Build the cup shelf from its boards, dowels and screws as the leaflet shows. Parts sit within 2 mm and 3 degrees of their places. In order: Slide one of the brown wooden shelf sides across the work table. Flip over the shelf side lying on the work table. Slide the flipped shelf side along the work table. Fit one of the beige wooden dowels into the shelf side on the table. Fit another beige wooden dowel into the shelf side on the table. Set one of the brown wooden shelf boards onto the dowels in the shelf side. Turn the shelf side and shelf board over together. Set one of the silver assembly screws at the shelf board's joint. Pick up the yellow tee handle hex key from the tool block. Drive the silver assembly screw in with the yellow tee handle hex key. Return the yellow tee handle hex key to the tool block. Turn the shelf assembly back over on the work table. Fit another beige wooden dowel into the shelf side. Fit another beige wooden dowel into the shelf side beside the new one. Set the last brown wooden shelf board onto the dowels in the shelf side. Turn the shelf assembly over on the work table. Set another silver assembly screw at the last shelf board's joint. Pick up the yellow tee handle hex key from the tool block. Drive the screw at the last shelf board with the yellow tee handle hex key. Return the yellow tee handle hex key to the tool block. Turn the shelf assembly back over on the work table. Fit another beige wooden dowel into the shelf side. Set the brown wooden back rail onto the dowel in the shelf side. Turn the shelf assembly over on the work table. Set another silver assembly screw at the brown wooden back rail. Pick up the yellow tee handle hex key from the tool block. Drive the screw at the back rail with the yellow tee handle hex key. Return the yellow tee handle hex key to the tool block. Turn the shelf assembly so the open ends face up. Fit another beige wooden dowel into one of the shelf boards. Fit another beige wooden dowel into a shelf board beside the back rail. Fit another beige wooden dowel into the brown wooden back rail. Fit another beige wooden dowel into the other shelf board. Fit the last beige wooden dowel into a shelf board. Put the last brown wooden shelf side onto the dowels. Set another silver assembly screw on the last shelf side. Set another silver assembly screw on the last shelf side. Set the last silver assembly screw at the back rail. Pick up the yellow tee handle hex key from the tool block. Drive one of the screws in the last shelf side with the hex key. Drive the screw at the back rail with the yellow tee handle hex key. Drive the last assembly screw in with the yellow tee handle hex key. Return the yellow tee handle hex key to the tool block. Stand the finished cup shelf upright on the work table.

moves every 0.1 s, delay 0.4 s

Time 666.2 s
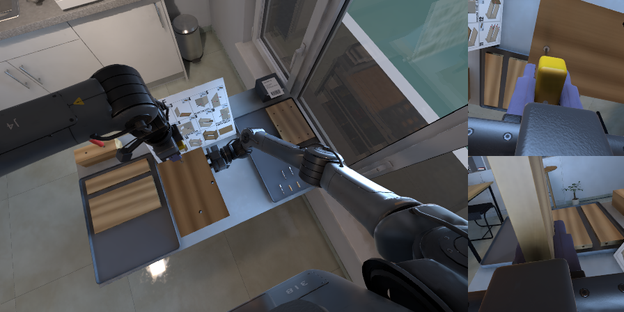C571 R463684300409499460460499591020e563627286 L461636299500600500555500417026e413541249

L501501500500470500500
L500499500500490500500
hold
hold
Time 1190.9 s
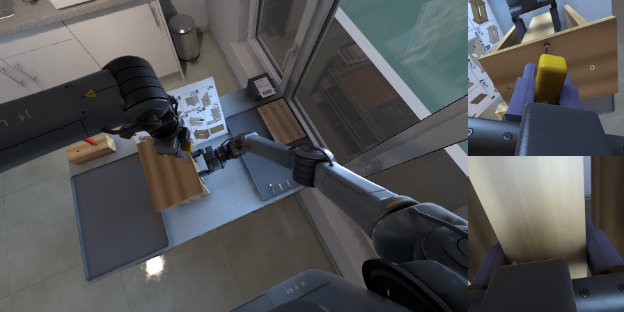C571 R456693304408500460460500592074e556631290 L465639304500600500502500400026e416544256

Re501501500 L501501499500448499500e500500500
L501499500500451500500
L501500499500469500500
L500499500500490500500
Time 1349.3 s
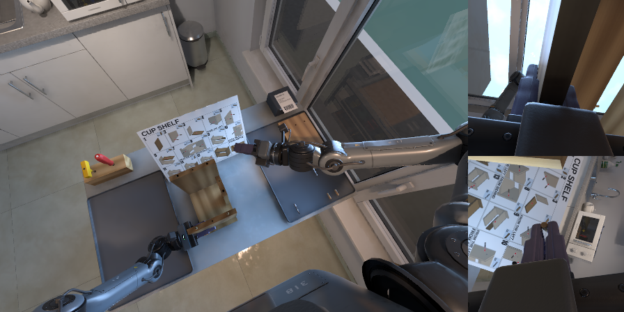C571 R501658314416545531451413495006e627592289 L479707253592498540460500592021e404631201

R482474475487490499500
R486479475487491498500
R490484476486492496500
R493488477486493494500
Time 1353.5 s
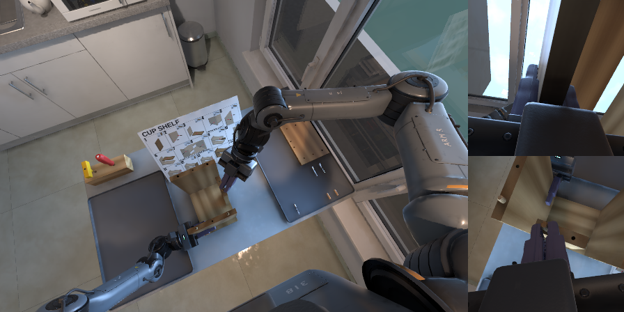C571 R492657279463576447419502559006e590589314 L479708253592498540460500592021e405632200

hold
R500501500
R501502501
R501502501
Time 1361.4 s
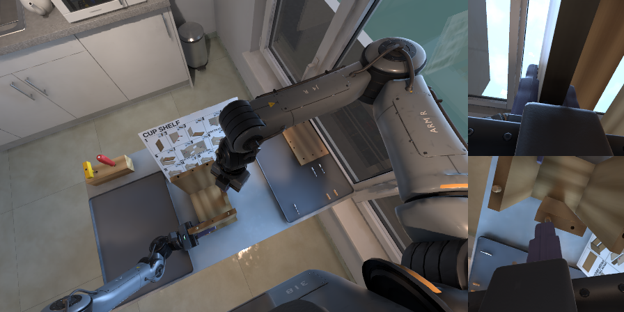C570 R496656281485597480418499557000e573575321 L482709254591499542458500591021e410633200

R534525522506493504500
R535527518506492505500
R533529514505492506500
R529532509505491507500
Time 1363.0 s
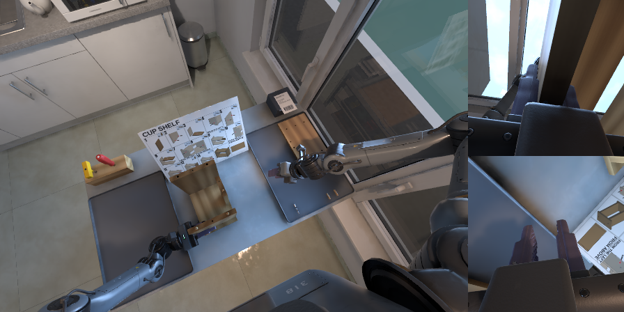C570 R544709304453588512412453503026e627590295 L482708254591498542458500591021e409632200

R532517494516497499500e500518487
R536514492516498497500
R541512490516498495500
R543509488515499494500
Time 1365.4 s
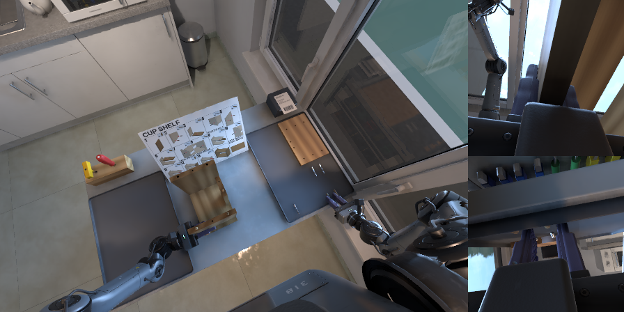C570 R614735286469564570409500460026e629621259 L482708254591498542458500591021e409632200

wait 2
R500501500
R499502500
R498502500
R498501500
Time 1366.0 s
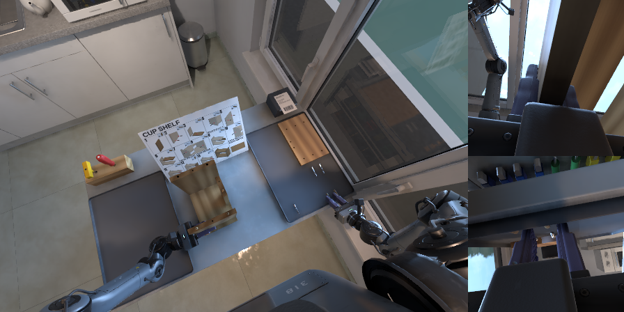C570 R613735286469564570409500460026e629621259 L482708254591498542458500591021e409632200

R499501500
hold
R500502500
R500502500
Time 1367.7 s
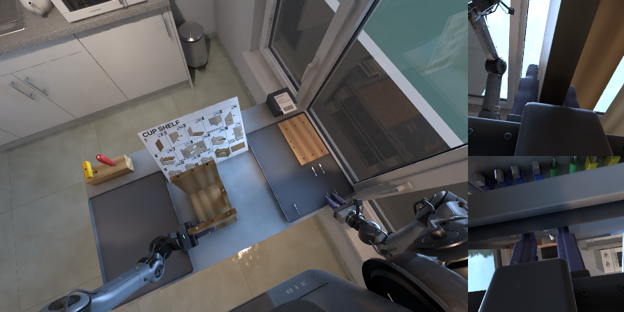C570 R613736286469564570409500460026e629622258 L482708254591498542458500591021e409632200

R499500500500500500495
hold
R500500500500500500497
hold
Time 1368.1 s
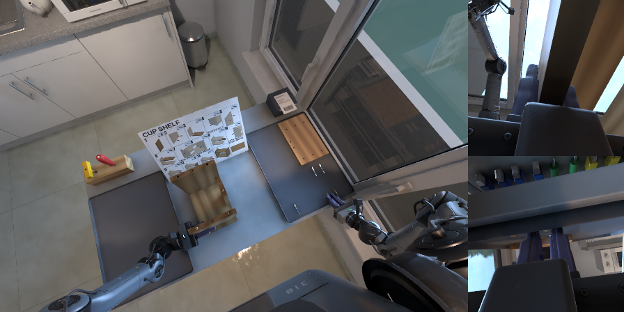C570 R613736286469564570409500460014e629622258 L482708254591498542458500591021e409632200

hold
hold
hold
R500495501
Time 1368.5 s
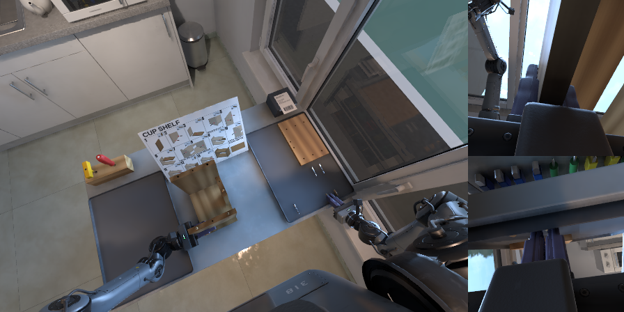C570 R613736286469564570409500460007e629622258 L482708254591498542458500591021e409632200

R499490502
R496484504500500501500
R490480507500500502500
R480484514498501506500
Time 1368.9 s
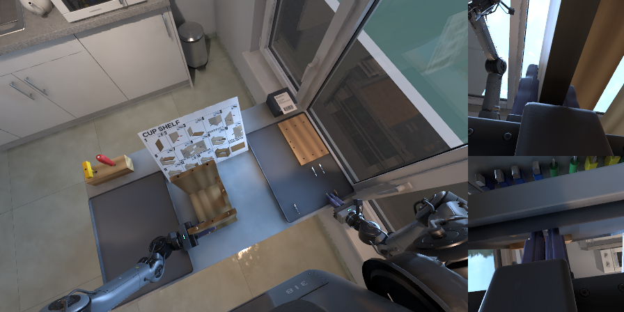C570 R613736286469564570409500460006e629622258 L482708254591498542458500591021e409632200

R469491521497502509500
R461496524496502511500
R458498525496502512500
R457498525496502512500
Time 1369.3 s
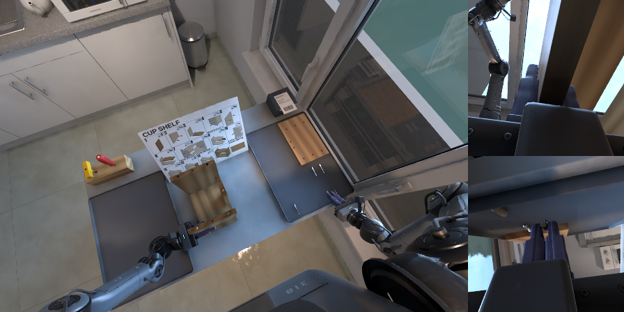C570 R610729288468564570408497460006e632616262 L482708254591498541459500591021e409632200

R456497524495502513500e491501515
R457494524495502512500
R458491523495501512500
R457489522495501512500
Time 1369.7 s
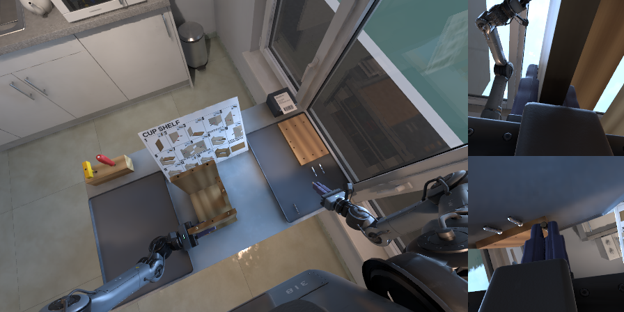C570 R592727299460562567409480464006e632614269 L482708254591498541459500591021e409632200

R457488521494501511500
R457486521494500511500
R458485521495500511500
R459484519494499511500
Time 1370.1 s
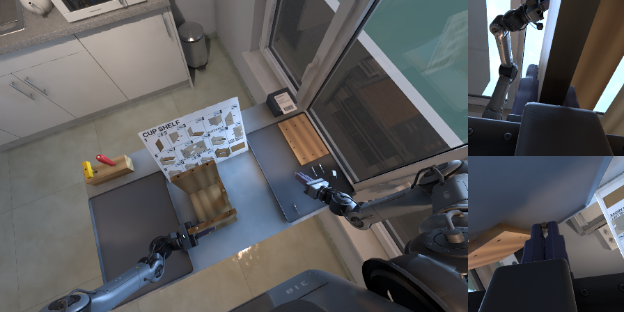C570 R573724309450558564414460469006e628613275 L482708254591498541459500591021e409632200

R460483518493499511500e492495515
R460481517493499511500
R459480515493498510500
R459478513493498510500 L500499500
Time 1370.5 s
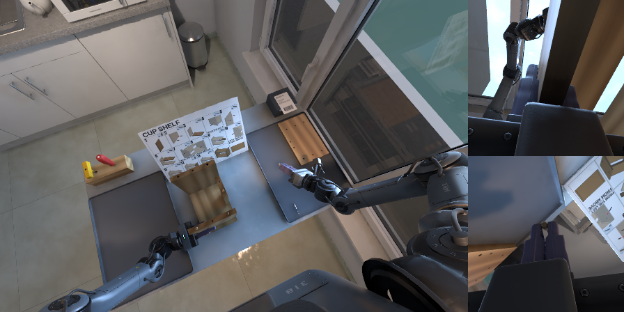C570 R553718318441554559422443474006e625612280 L482708254591498541459500591021e409632200

R459476513492498510500
R459475511492497510500
R459473509492497509500
R459472505491496508500
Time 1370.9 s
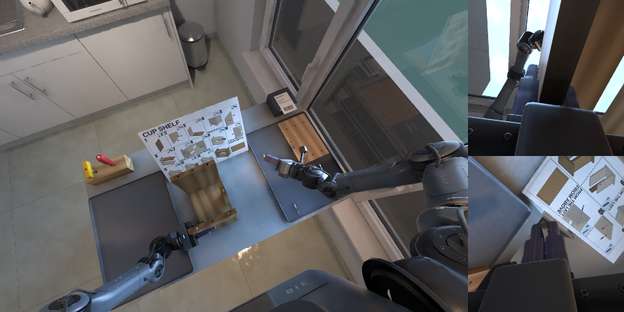C570 R535709325431550552433429479006e622610286 L482708254591498541459500591021e409632200

R461470505490496508500
R463470504490496508500e491491514
R463469502490495507500
R463467499490495506500
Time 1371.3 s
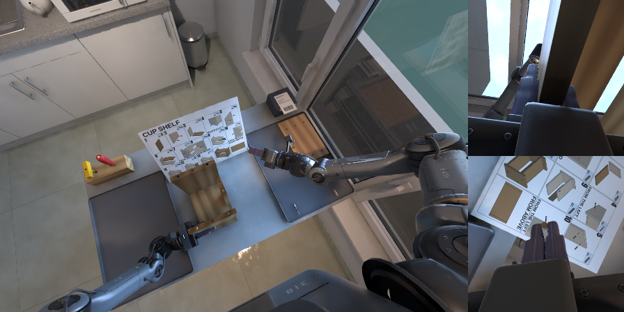C570 R517698329422545543445418487006e619608291 L482708254591498541459500591021e409632200

R466468496490495505500
R480481497493497503500
hold
R500500500
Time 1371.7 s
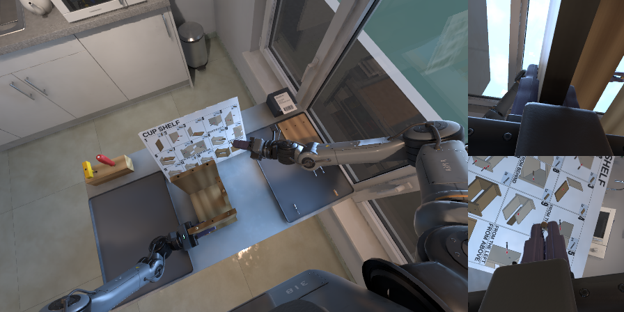C570 R500684330415542531455411497006e615605297 L482708254591498541459500591021e409632200

hold
R498498500
R487488498495498502500
R474476495490495503500
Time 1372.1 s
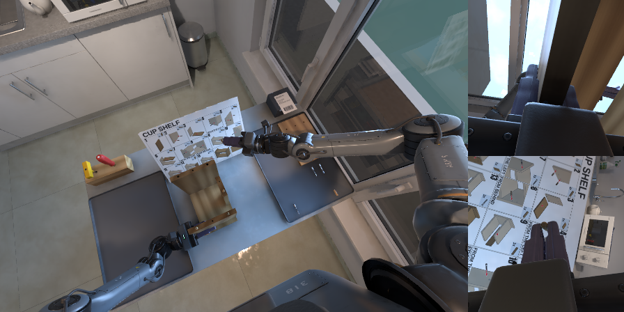C570 R492677329412541524458409503006e613603299 L482708254591498541459500591021e409632200

R468469491488494502500
R468468487487494501500
R470469485486495500500e485488515
R472470483485495498500
R476472482485495496500
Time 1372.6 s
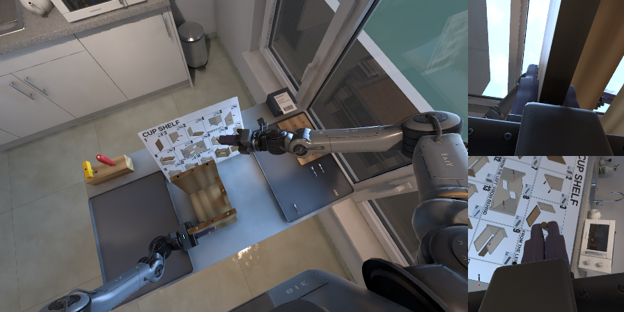C570 R486672328410540518461408508006e611602302 L482708254591498541459500591021e409632200

R479474481485495495500
R483478482485497494500
R485482481485498492500
R488485482485498491500
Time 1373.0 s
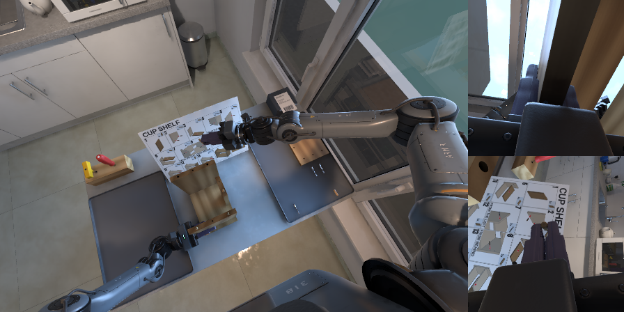C570 R473658322410543502459412524006e604597308 L482708254591498541459500591021e409632200

R490488483486499490500
R492491484487501489500
R493494484488502489500
R495496486489503489500
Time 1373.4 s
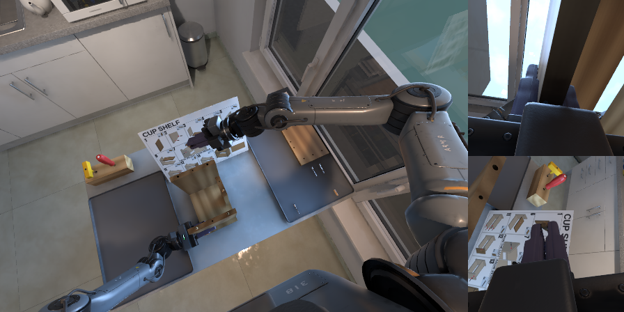C570 R465648313414550487449424541006e597592313 L482708254591498541459500591021e409632200

R497497487489503489500
R497499487489504489500e483492506
R497502487489505488500
R498503487489506488500
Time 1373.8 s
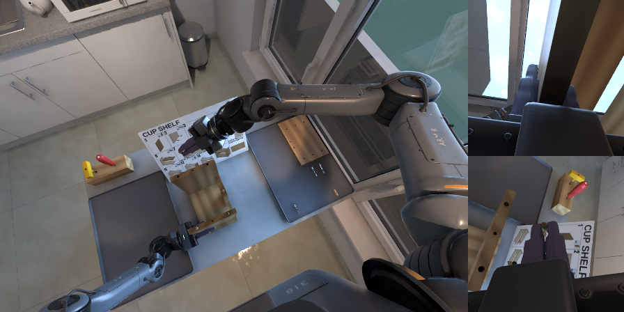C570 R461644305423559477439443556006e589589316 L482708254591498541459500591021e409632200

R498503488490506488500
R498504489490507488500
R498505489491507489500
R497508489492506490500
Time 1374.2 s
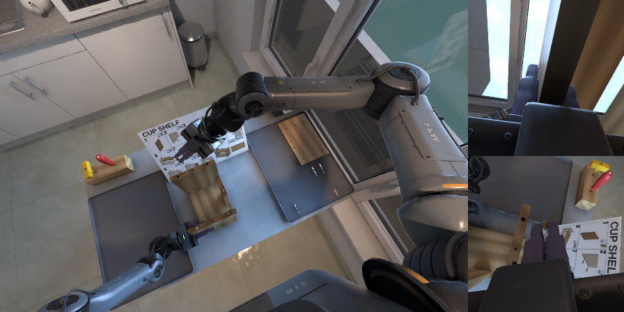C570 R460643299433568471435465568006e581586318 L482708254591498541459500591021e408632200

R496512491493506491500
R495517493495504494500
R494520495498502497500
R496519498
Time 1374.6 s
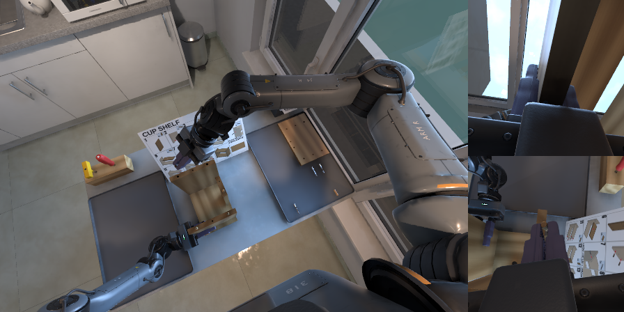C570 R459645294442574466439488578006e574585319 L482708254591498541459500591021e408632200

R499515499500500500500
R500509500
R500505500
hold
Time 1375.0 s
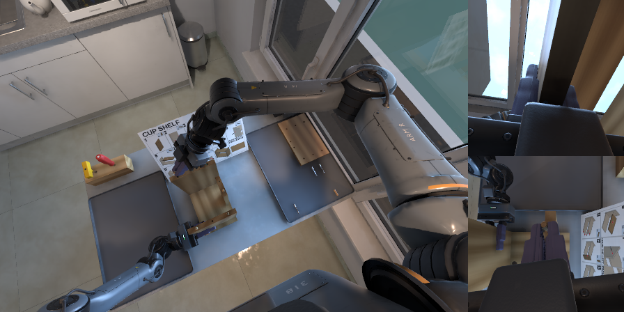C570 R457652291447577464443500582006e568588318 L482708254591498541459500591021e408632200

hold
hold
R500500501499500500500
hold
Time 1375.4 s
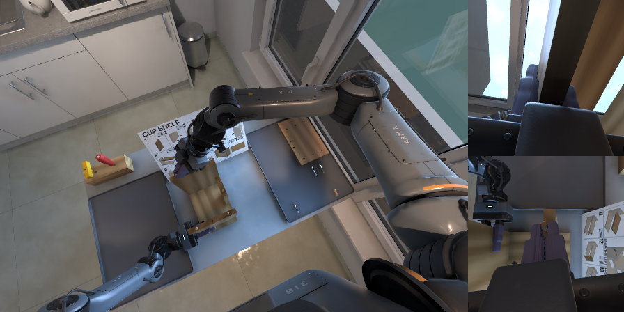C570 R457656291447577464443500582006e567591318 L482708254591498541459500591021e408632200

R500500500498500499500
R500500500498500499500
R500499501498500499500
R500499501498500499500
R499500501498500499500
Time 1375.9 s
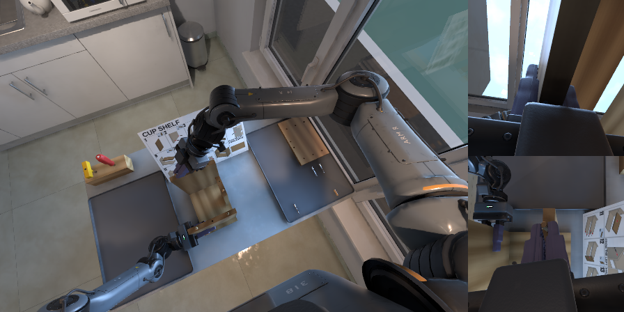C570 R457656291447577463443500582006e567591317 L482708254591498541459500591021e408632200

R499500500498500499500
R500500500498500500500
hold
hold
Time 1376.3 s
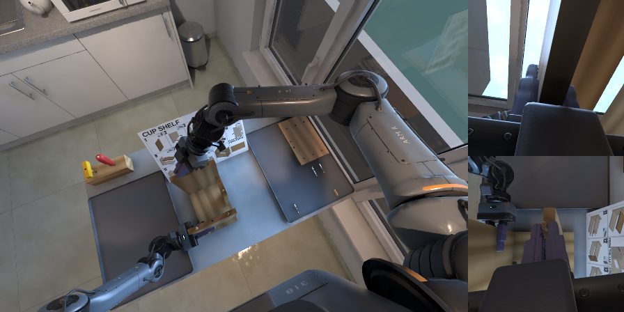C570 R457656291449576461443504582006e566591317 L482708254591498541459500591021e408632200

R499500501
hold
R500501500
hold
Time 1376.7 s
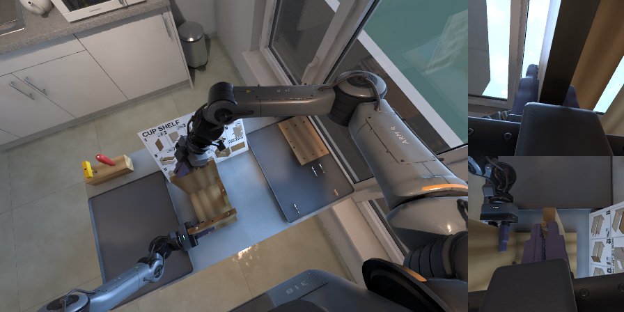C570 R457656291449576459444507582006e566591317 L482708254591498541459500591021e408632200

R500502500
R499502500
R500502499
R500501500
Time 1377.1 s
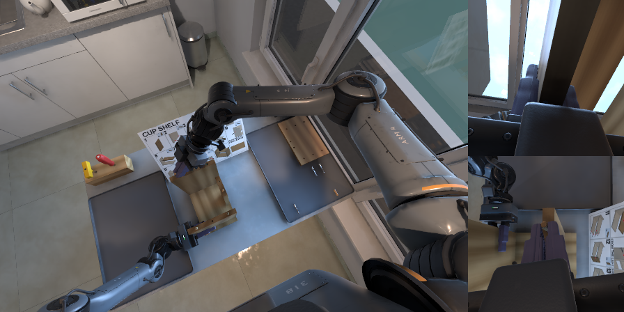C570 R457657291449575459444507582006e566591317 L482708254591498541459500591021e408632200

R500501501
R500501501
R500502500
R500502500
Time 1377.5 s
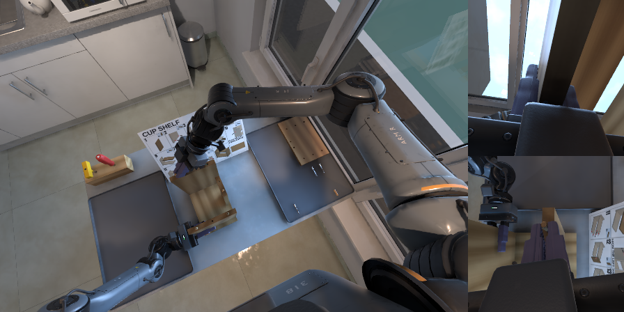C570 R457657291449576459444507582006e565592317 L482708254591498541459500591021e408632200

R500502500
R500503500
hold
R501504500
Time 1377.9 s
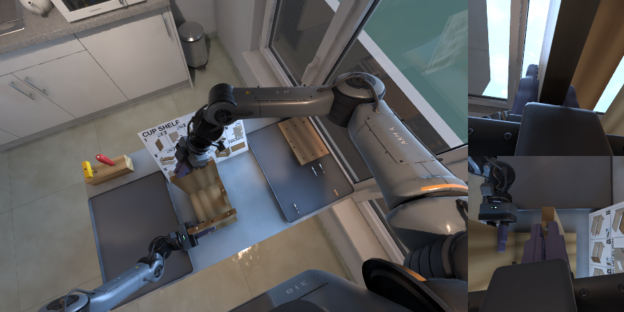C570 R457658291449575459443506582006e565592317 L482708254591498541459500591021e408632200

hold
R501505500
R501505501e497497500
R500505501
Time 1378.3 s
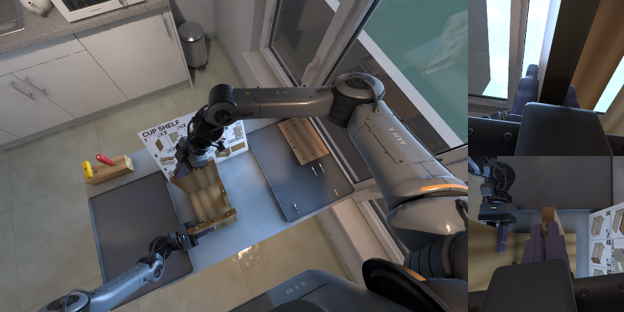C570 R456658291449575459443506582006e565592317 L482708254591498541459500591021e409632200

hold
hold
hold
hold
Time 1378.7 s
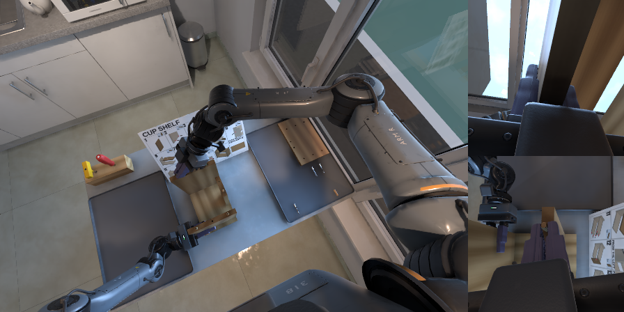C570 R456659291448575459443506582006e565592317 L482708254591498541459500591021e409632200

R501502500500500498510
hold
R501501501
R501500501
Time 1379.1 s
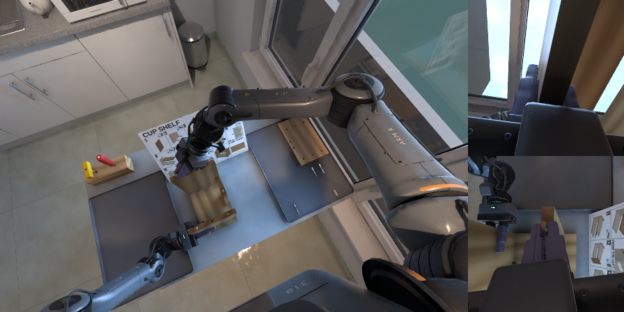C570 R456660291448575459443506582007e565592317 L482708254591498541459500591021e409633200

R500499501500501500500
R500497501500501500484
R503494502501500499500
R504490503503499497500
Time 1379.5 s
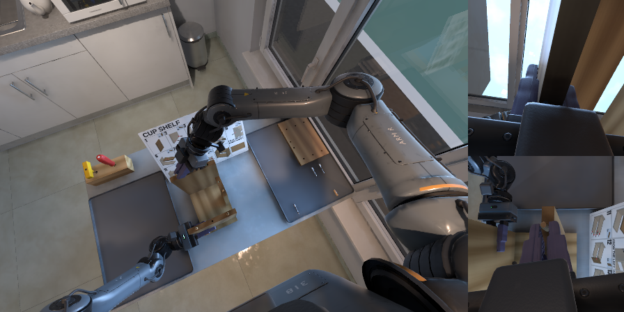C570 R457660291449576458443507582016e565592317 L482708254591498541459500591021e409633200

R501491501506500494500
R498495498508500491500
R497496497510499488500
R496495497511499487500
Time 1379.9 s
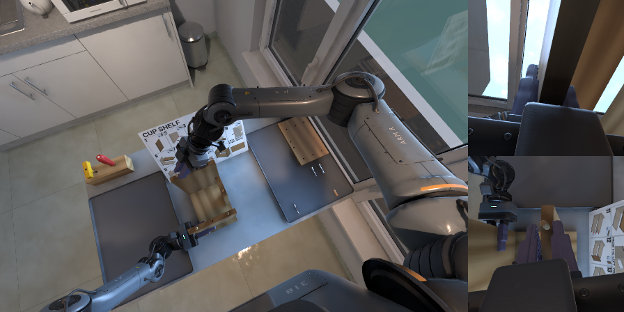C570 R457658292450576459444507582017e565591317 L482708254591498541459500591021e409632200

R496495497512499487500
R497496497512500488500
R497498498509500491500
R499501499505500494500
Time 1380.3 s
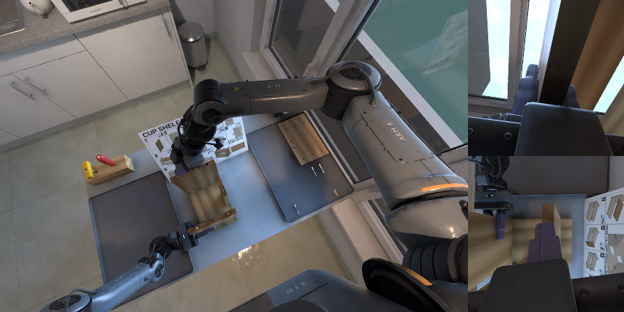C570 R457655291460586468444504583000e557584318 L482708254591498541459500591021e409632200

R500503499502500497500
R500504499
hold
hold
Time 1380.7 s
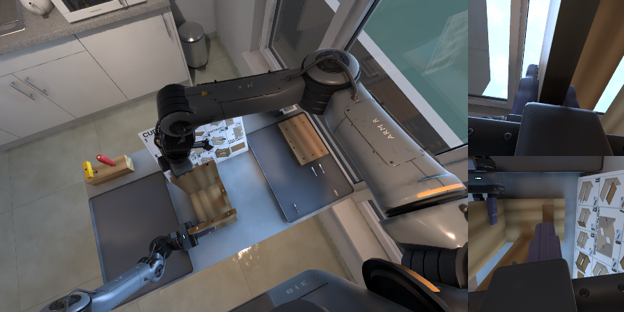C570 R455654290476596483444500583000e543577316 L482708254591498541459500591021e409632200

hold
R500502500
R500505500
R500506500
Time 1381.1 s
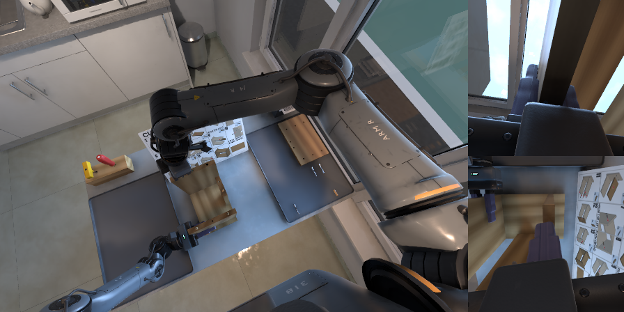C570 R455655290479597485444500583000e541577316 L482708254591498541459500591021e409632200

R500508500
R501510500
R501511500
R501514500
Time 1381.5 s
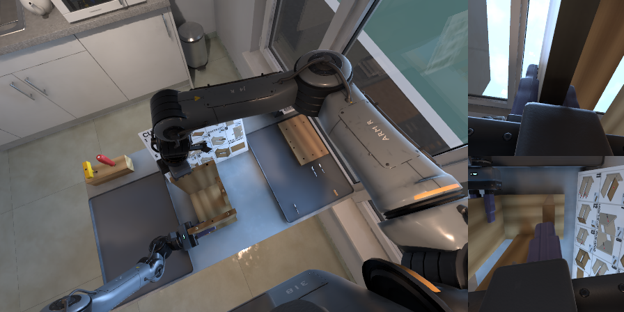C570 R455656290478596485444500583000e541577316 L482709254591498541459500591021e409633200

R501515500
R502515499
R502516499501500499500
R502517498
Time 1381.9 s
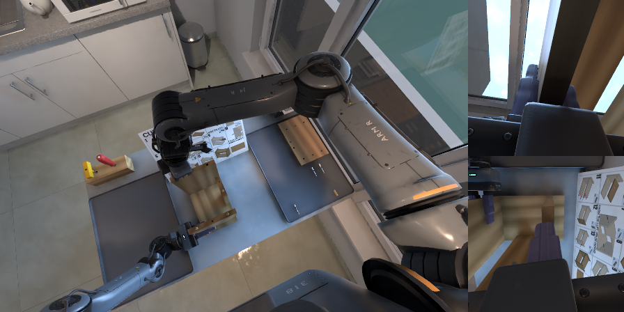C570 R455657290478596485444500583000e541578315 L482709254591499541459500591021e409633200

R502517498
R502517498
R503518498
R503518498
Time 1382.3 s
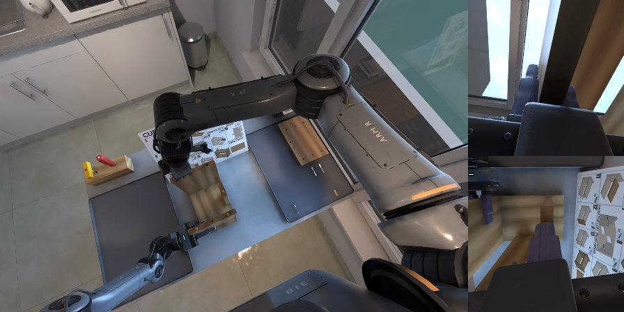C570 R455659290478596485444499583000e541579315 L482709254591499542458500591021e409632200

R503518498
R503518498
R503518497
hold
